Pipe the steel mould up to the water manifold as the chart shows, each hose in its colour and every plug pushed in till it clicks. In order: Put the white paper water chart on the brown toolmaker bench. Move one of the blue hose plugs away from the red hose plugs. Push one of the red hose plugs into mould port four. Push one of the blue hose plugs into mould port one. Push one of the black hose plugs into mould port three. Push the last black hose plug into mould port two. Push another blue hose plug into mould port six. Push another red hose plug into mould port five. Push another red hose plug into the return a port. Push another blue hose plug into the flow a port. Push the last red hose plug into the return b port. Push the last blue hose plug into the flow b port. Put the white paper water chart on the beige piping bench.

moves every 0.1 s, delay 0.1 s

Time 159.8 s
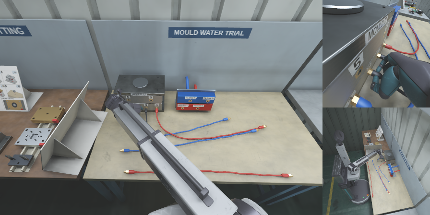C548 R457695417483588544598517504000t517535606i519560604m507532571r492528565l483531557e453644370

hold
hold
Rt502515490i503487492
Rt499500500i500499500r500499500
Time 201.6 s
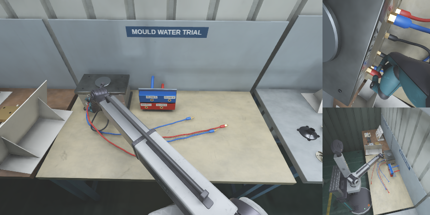C548 R385678416411526537530595505000t518536605i519561603m507533570r492528565l483531556e436636372

R501499500
hold
hold
hold
Rt502523480i504479484
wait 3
R501499500
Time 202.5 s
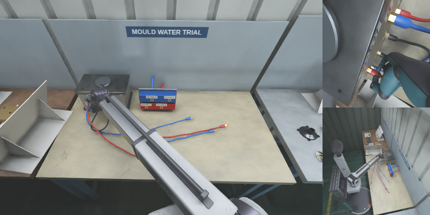C548 R385678416411526537530595505000t517536605i519561603m507533570r492528565l483531556e437636372

Rt501515490i502487492r500500499
Rt500501499i500499499r500500499l500500501
Rt500499500i499500500r499500500l500500499
Ri499500500r499500500l501500500
Rt500499500i499500500r500500499l501500500
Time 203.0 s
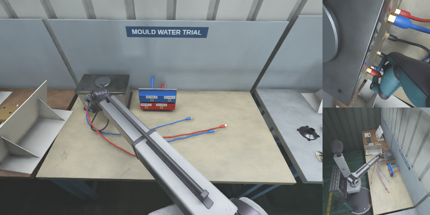C548 R385678416411526537530595505000t517534605i519563603m507533570r492528565l483531555e437636373

Rr501500500l500500501
Rt500496499i500504500
Rt500491499i499509501m500501507r500500504l500500505
Rt500491499i499512501m500502509r499502509l500501511
Ri499506501m500502509l499501507
Ri499500501m499502508r500501505l499500504
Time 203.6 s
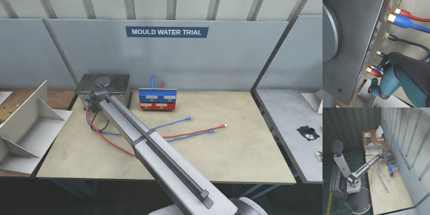C548 R385678416411526537530595505013t517525604i518573604m507534577r492529572l483531563e436636372

Rm499502507r500501503l500500505
R504498498m500501506r500501504l500501506
R511496492i500499500m500501503
R522489485498502497500m500501502
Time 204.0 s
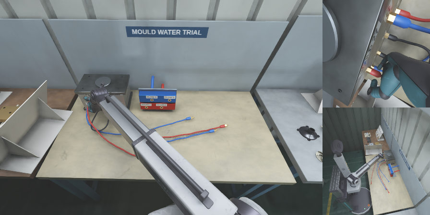C548 R386677415411526537530595505015t517524604i517572605m506536585r492531577l482531569e438635371

R537480480496504492500
R548474479495507487500
R555473481494509485500
R558476484493511484500
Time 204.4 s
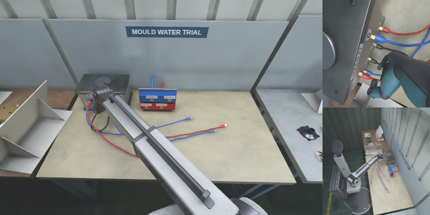C548 R402669407418539542542591498015t517524604i517572605m506536586r492531578l482532570e448622362

R560480487492512483500
R561485490492512484500
R563489492493512485500
R564493494493512485500
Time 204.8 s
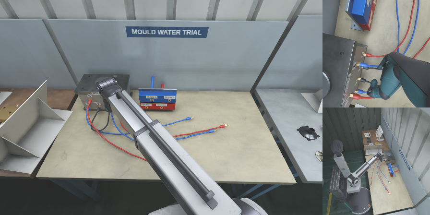C548 R428663401436560549559578481015t517524604i517572605m506536586r492531578l482532570e458612359

R564496495493512486500
R564500496493513487500
R564503496494513488500
R564505497494512489500
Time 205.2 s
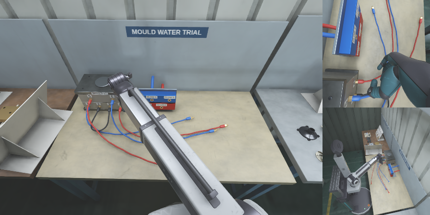C548 R455662399458575551567564463015t517524604i517572605m506536586r492531578l482532570e471610359

R565506497494512489500
R565508498494512490500
R564510499494512490500
R564511499494512491500
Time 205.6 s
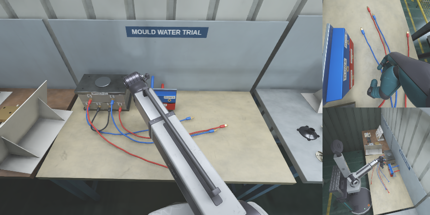C548 R482665397477583550568551447015t517524604i517572605m506536586r492531578l482532570e485612362

R564512499494512491500
R564513499494512492500
R564514500495512492500
R564514500495512492500
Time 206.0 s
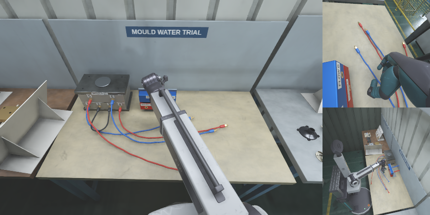C548 R509670396494589546563539433015t517524604i517572605m506536586r492531578l482532570e502618366

R564515500494512492500
R564516501494512493500
R564517501494512493500
R564517501494512493500
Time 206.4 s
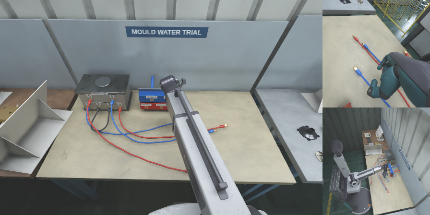C548 R535677395510592538554527420015t517524604i517572605m506536586r492531578l482532570e519625373

R563518501494512494500
R563519501494512494500
R563521501494512494500
R562521502495511494500
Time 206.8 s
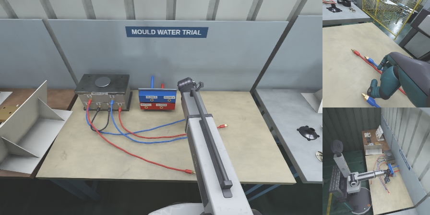C548 R562685395523593528541516410015t517524604i517572605m506536586r492531578l482532570e538633380

R560522502495511495500
R552521501495510496500
R540519501496507496500
R526515501498505497500
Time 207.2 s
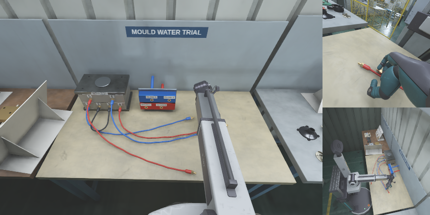C548 R585693395532593517528507404015t517524604i517572605m506536586r492531578l482532570e555643388

R515511501
R508507501
R504504501
R502502500499501500500
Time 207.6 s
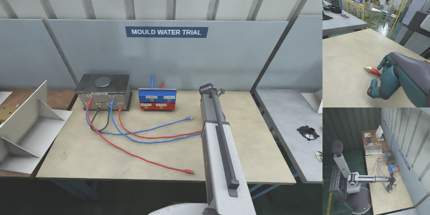C548 R590697395534593515526506403015t517524604i517572605m506536586r492531578l482532570e559646389

hold
R500500501500500500500
R500500501
hold
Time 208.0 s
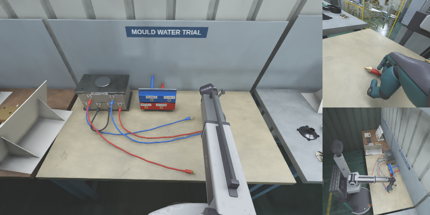C548 R590698395534593514525505403015t517524604i517572605m506536586r492531578l482532570e559646389

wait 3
R500500500
hold
hold
R503501495
R505503489500500499500
R506509487
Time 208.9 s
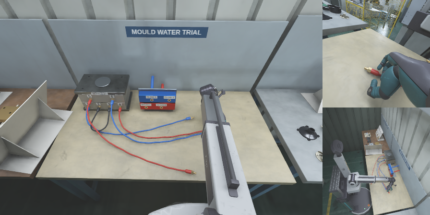C548 R591698392535593514525505403015t517524604i517572605m506536586r492531578l482532570e560647387

R505515489
R503518494
R501517498
R500513500
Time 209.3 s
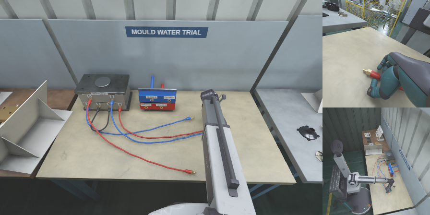C548 R593705389535592514525505403015t517524604i517572605m506536586r492531578l482532570e560653384

R500507501l500500501
R501507502
Rl499501502
hold
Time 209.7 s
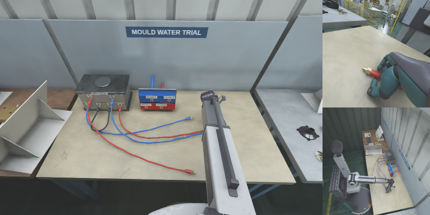C548 R593706389534593513525505403015t517524604i517572605m506536586r492531578l483532570e561653385

hold
R501500502500499504500t500503500i500497500
R501496502498499510500t501507500i501493500
R501494501t501508500i501495500
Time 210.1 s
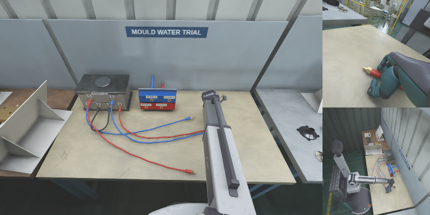C548 R592705389526596512526505403011t517527604i517569605m506536586r492531579l482532571e564651385

R501496501500500502500t500503500i501495499
R500501500i501495499
R501503500500500500500t499500500i500496499l501500500
R501504500t500502500
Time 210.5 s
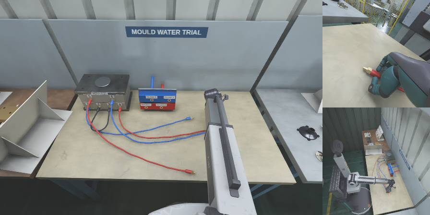C548 R592705389524596512526505403004t517530604i519562604m506536586r492531579l482533571e565651385

R500503501t500504500
R500504501t501503498i501496498m500499499r500500498l500500499
R500505501t501507496i502491495m500498496r500499496l501499497
Rt501510495i502488494m500498496r500499496l501499496
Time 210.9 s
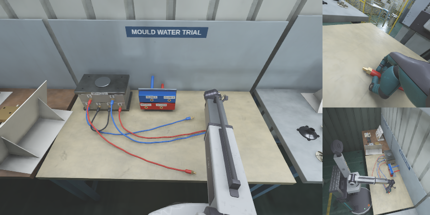C548 R592706389524596512526505403000t518533603i519561603m506535585r492531577l482532569e565652385

Rt501509496i502491496m500498496r500499496l502499496
R501503500t500508496i501493498m500498496r500499496l502500496
Rt500506496i501496499m500499496r500499496l502500496
Ri500496499m500499496r500499496l501499496
